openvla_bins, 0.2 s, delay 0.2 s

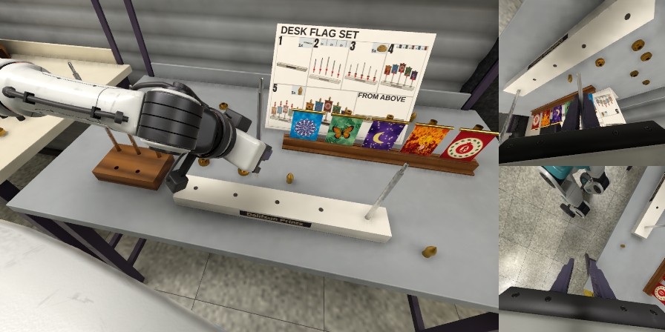R 425 162 145, 0 67 74, -8 -74 67, 38. L 28 -30 491, 45 7 89, -77 -47 42, 9. Base. Head 25 48. Camera 485, 0 -67 -74

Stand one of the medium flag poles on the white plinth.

128 128 128 128 128 128 76 156 139 119 128 123 123 0 128 128 128 128 128
